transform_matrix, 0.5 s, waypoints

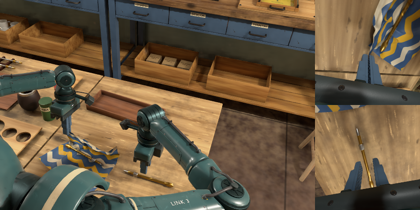R 444 -200 53, 0 6 -100, 100 0 0, 24. L 505 122 39, -20 0 -98, -98 -1 20, 2. Base. Camera -148 -415 816, 74 23 -63, 33 -94 4
right matrix: -0.001 1.000 0.004 0.444 0.998 0.001 0.060 -0.200 0.060 0.004 -0.998 0.053; gripper: 0.024
left matrix: 0.008 -0.979 -0.201 0.505 -1.000 -0.007 -0.004 0.122 0.003 0.201 -0.979 0.039; gripper: 0.002
base: 0.000 0.000 0.000

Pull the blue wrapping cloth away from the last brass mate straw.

right matrix: -0.001 1.000 0.002 0.484 1.000 0.000 0.029 -0.112 0.029 0.002 -1.000 0.076; gripper: 0.032
left matrix: 0.008 -0.979 -0.202 0.505 -1.000 -0.007 -0.004 0.122 0.003 0.202 -0.979 0.040; gripper: 0.000
